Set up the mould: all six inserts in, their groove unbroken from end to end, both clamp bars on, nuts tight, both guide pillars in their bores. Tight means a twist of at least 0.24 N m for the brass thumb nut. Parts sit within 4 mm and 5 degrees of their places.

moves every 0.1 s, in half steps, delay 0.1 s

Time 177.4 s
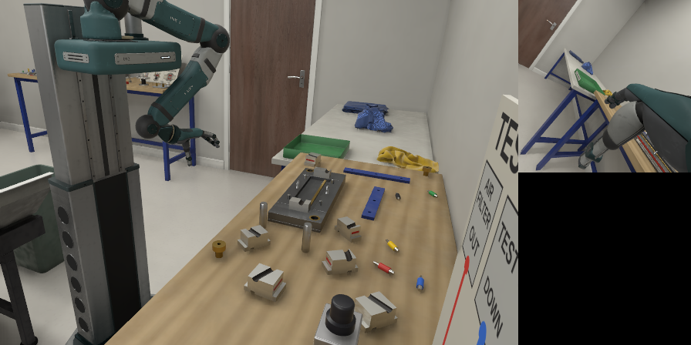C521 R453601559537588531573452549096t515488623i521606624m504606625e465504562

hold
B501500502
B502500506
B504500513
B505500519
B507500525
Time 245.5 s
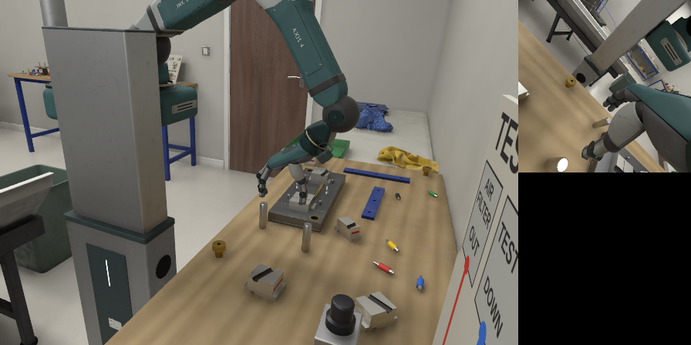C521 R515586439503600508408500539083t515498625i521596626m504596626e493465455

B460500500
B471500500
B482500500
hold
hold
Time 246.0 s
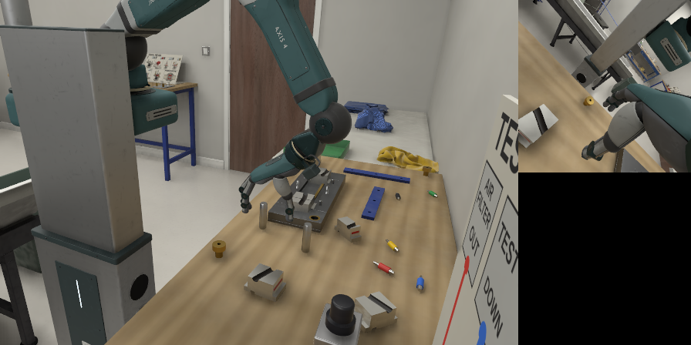C521 R507586421503600509408500539083t515498625i521596626m504596626e484465437

hold
hold
hold
R500506485502502499500
R502512470502504499500
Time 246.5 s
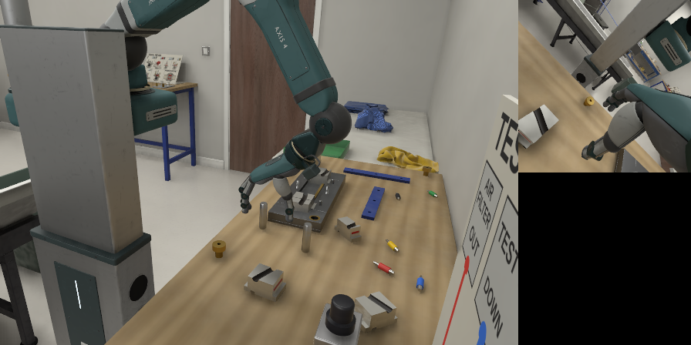C521 R507586421503600508408500539083t515498625i521596626m504596626e484465437

R502520454504506499500
R503526441503508497500
R500530436503508497500
R500530438503508497500
R499524451503506497500
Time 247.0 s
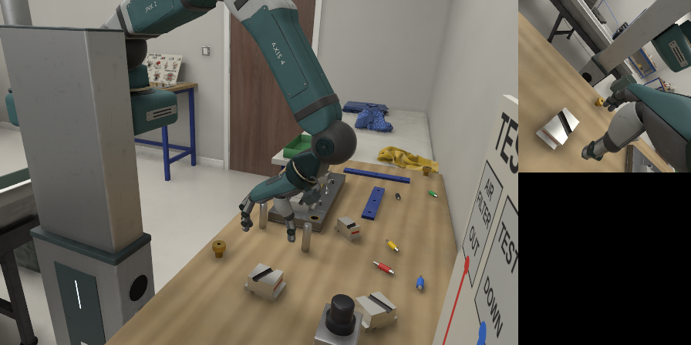C521 R508592408505599512410500544083t515498625i521596626m504596626e484474428

R499516465501504498500
R499510480
R500506492500502500500
R501502498
hold
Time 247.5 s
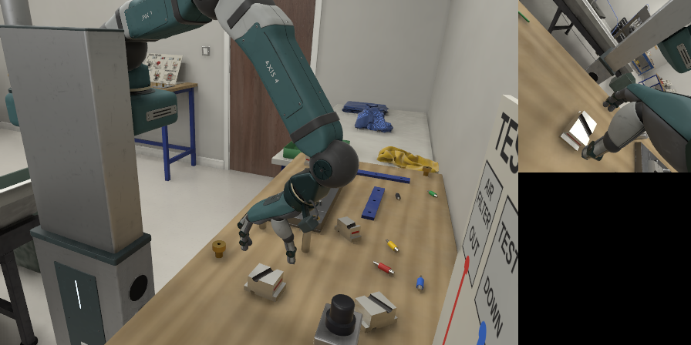C521 R507596399507599513412500547083t515498625i521596626m504596626e482481422

R500500500
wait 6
R500510500
R498518501
R498526501
R498532499499498498500
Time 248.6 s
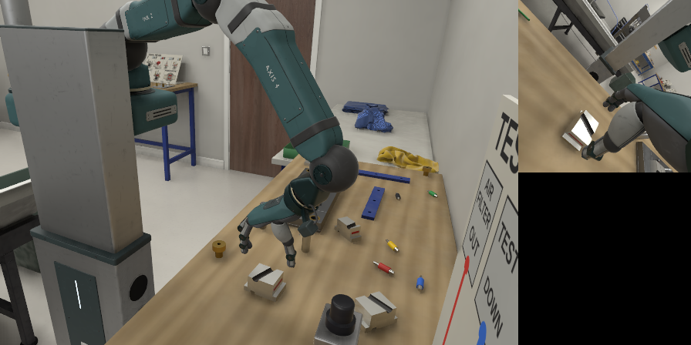C521 R507599399507599513412500548083t515498625i521596626m504596626e483483421

R498536501
R498536501m500501500
R498538501500500500500t500508501i500495501m500498500
R500536500t500504500i500497500m500497500
R501528502t500509501i500495501
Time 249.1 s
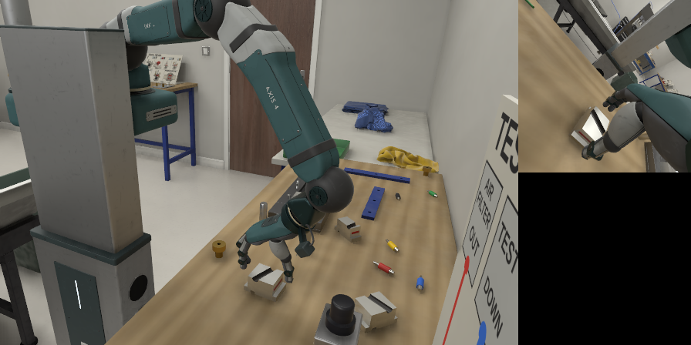C521 R507608399508599514412500547081t515499625i521595626m504596626e484490420

R501520502t500499499i500500499
Rt500509500i500495500m500496499
R500502500t500496499i500501499m500499499
hold
hold
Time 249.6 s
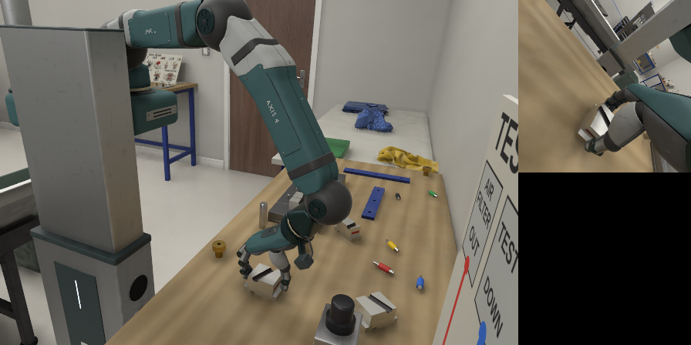C521 R507613399507599514412500547068t515507625i521589626m504591625e485494420

Rt500504500i500496500m500495501
hold
Ri500495500m500495500
Rt500504500i500495500m500495500
Rt500504500i500495500m500495500
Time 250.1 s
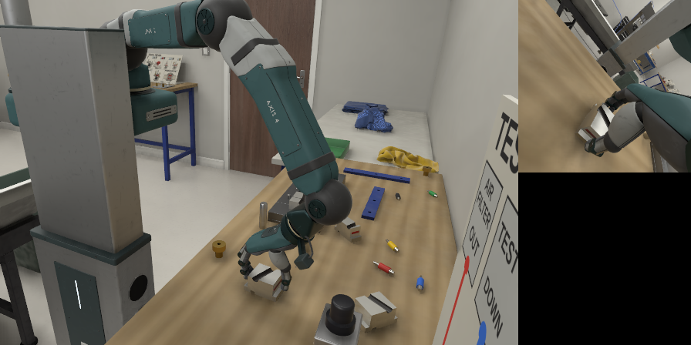C521 R507613399508599514412500547065t515507625i521587625m504587626e485494420

Rt500504500i500495500m500495500
Rt500504500i500495500m500495500
Rt500504500i500501500m499500500
Rt500504500i500502500m500501500
Rt500505500i500496500m500497500
Rt501519497i500485498m500492498
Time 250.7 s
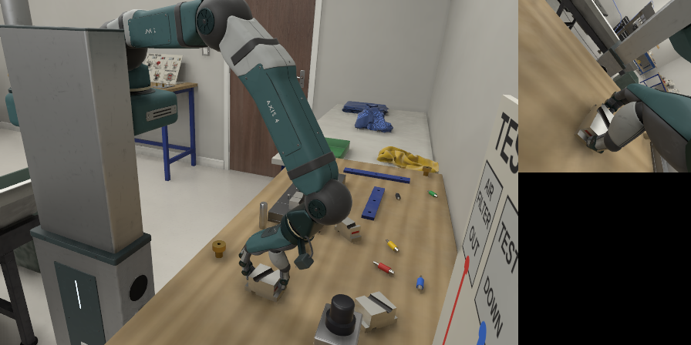C521 R507613399508599514412500547055t515512625i521583625m504582626e485494420

Rt502532493i500477496m500487497
Rt503536490i499476495m500487497
R500500500t503537490i499475495m500485497
hold
hold
Rt503537489
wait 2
R500486500
R500470500
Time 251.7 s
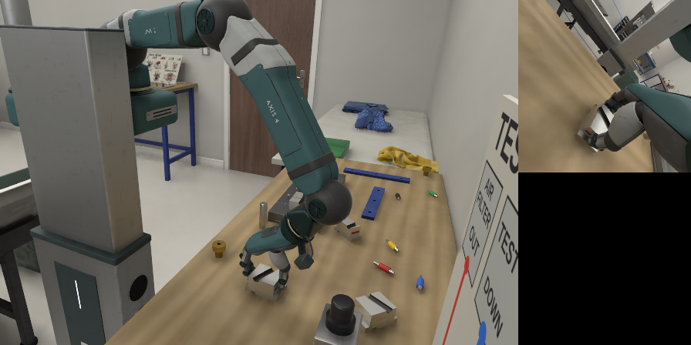C521 R507613399508599514412500547050t515515624i521579625m504580625e485494420

R499452498
R498438499
R498432501
R500432500
R502432499
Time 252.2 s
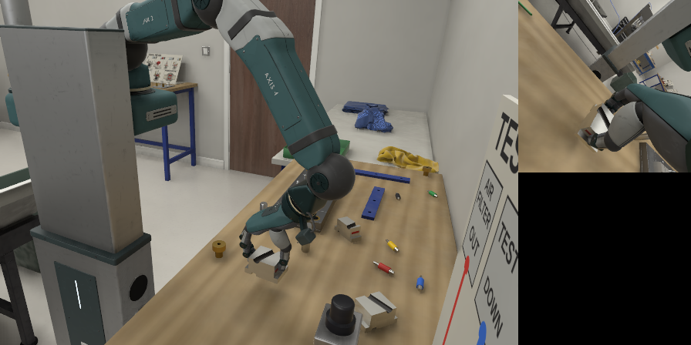C521 R507600399508599513412501547050t515515624i521579625m504580625e483483421

R500436500
R498448501
R498462501
R500480500
R500492500
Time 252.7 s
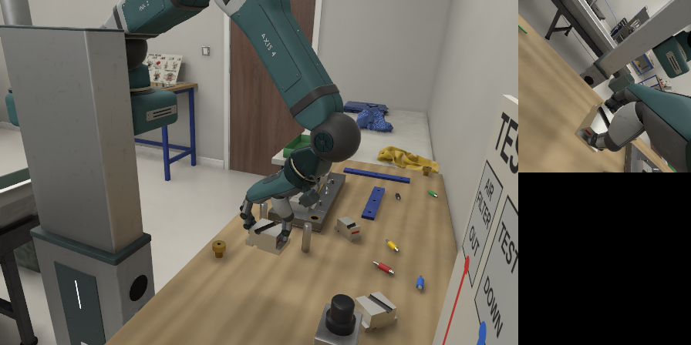C521 R507585399508599513412501547050t515515624i521579625m504580625e480472424

hold
hold
hold
B504500500
B512500500
R501498504 B522500500
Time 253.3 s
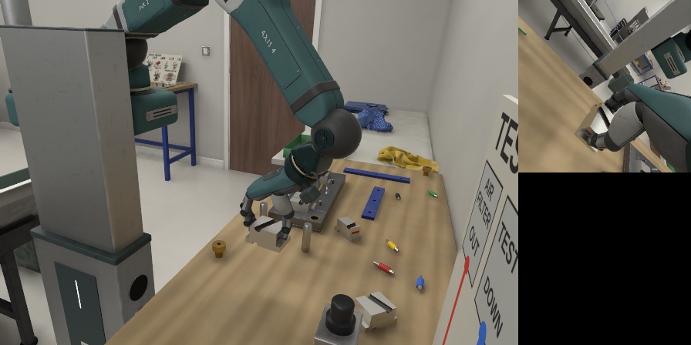C521 R507584399508599514412500547050t515515624i521579625m504580625e480472425

B530500500
B538500500
B545500500
Rt501536489i500475494 B551500500
B557500500
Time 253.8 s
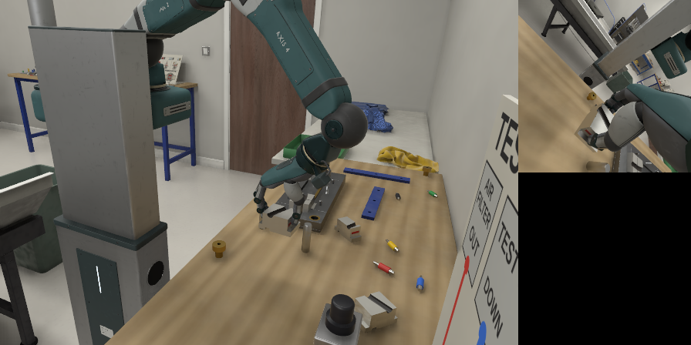C521 R514584416508599514412500547050t515515624i521579625m504580625e487472441

B562500501
B565500501
B568500500
B569500500
B570500500
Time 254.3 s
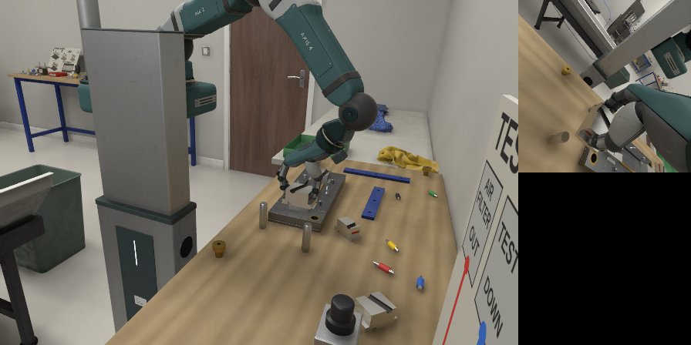C521 R529584447507599514412500547050t514515624i521579625m504580625e501472472

B569500500
Rt504537490 B566500500
B562500500
B558500500
B553500500
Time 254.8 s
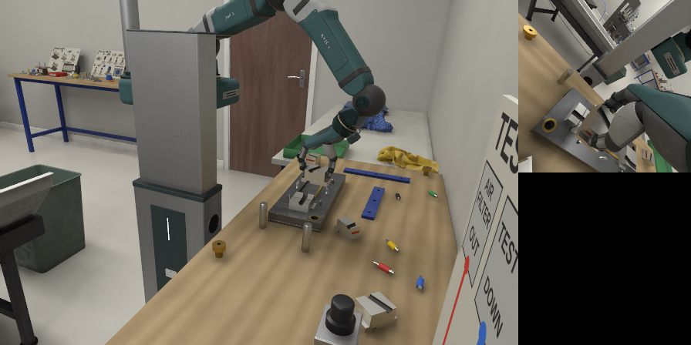C521 R544584481507599513412500547050t514515624i521579625m504580625e517472505

B547500500
B540500500
B532500500
B524500500
B515500500
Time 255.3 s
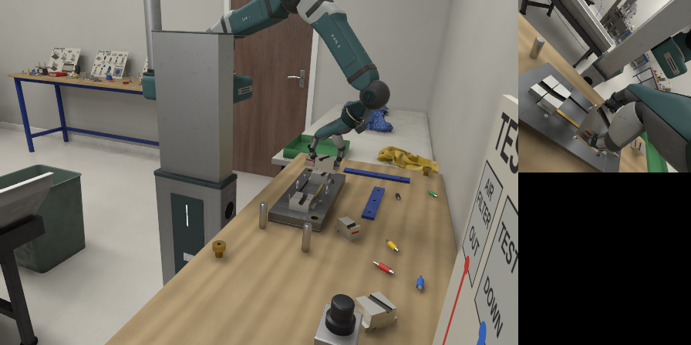C521 R554584503507599513412500547050t514515624i521579625m504580625e527472528

B507500500
hold
hold
hold
hold
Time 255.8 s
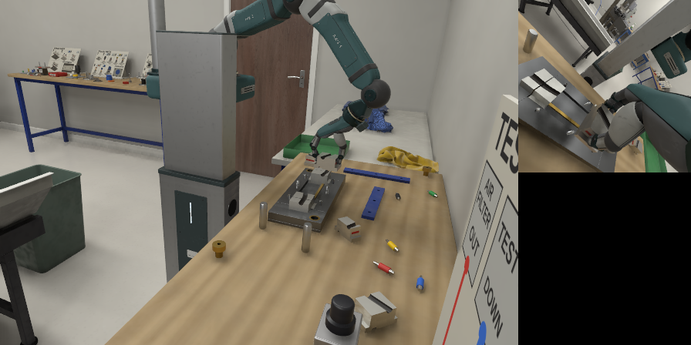C521 R556584506508599514412500547050t514515624i521579625m504579625e528472531

R499496502501494496500
R496496501503488489500
R497496503504482482500
R495496505505476480500
R495494505506474478500
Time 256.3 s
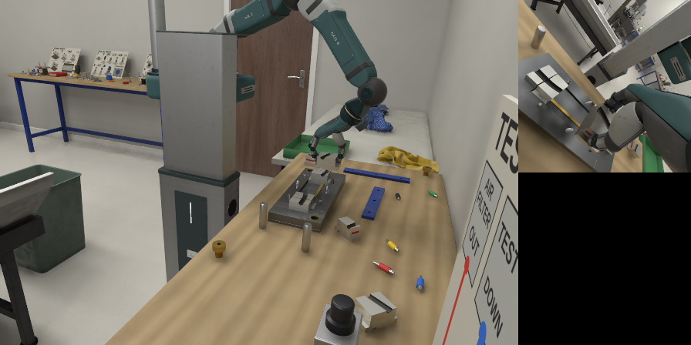C521 R556584507514598516408507539050t515515624i521579625m504579625e527469532

R495494503505474478500
R495496503505472478500
R497496503503472479500
R497496505503472479500t504537489m501486496
R495496505503472479500
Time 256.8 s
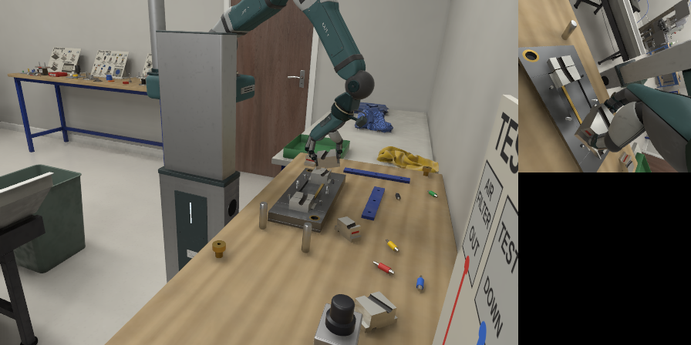C521 R555583508529592526404525516050t515515624i521579625m504579625e523461534

R497496503501472481500
R497498505501470481500
R497498505499470482500
R497498505499470482500
R497496503497470482500
